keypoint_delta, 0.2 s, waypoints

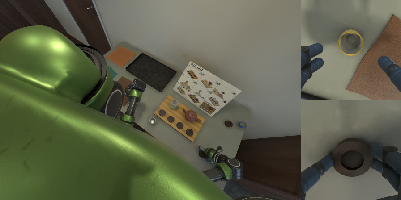R 397 871 -44, 0 100 0, 62 0 -78, 50, tips 0 -33 145, 12 33 147, -12 34 147. L -143 784 376, 0 100 0, -96 0 28, 79, tips 0 48 145, 12 -47 147, -12 -47 147. Base. Head 37 65. Camera 893, 0 91 42, 100 0 0

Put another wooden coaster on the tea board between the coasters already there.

R500494501510501489491501513t500510498i500492499m500491499 L500500500496500501504500499t500500500i500500500m500500500 B500500500
